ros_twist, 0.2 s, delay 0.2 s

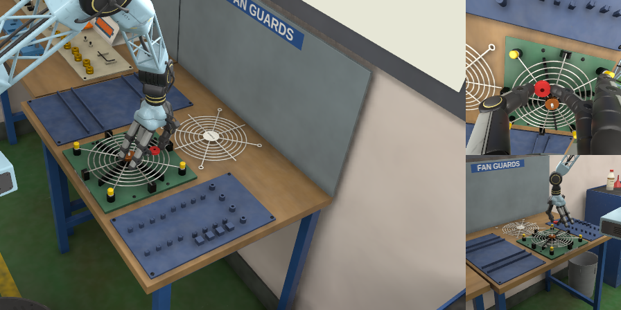R 630 -49 111, -2 -1 -100, -100 -5 2, 28, tips 0 -29 175, 30 107 171, 0 23 177, -30 101 174. Camera -143 -1101 1164, 57 53 -63, 74 -67 11

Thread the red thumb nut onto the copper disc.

twist: {linear: {x: -0.053, y: 0.116, z: -0.067}, angular: {x: 0.01, y: 0.00, z: 0.64}}
gripper: {position: 0.013}
thumb: {thumb_x: 0.000, thumb_y: 0.000, thumb_z: 0.000}
index: {index_x: 0.000, index_y: 0.000, index_z: 0.000}
middle: {middle_x: 0.000, middle_y: 0.000, middle_z: 0.000}
ring: {ring_x: 0.000, ring_y: -0.023, ring_z: 0.012}
